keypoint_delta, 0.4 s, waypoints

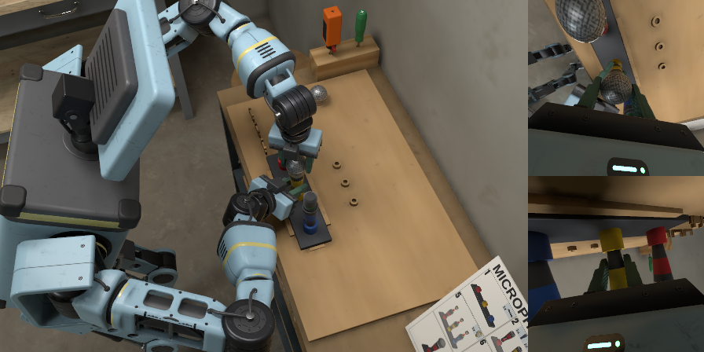R 4 1215 790, 61 46 65, -73 1 68, 27. L 4 1130 791, 0 100 0, 95 0 -31, 50. Base. Camera 1291, -5 83 56, 100 6 0

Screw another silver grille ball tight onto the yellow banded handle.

R500500500493500507507500494 L500500500458500467542500533 B500500500
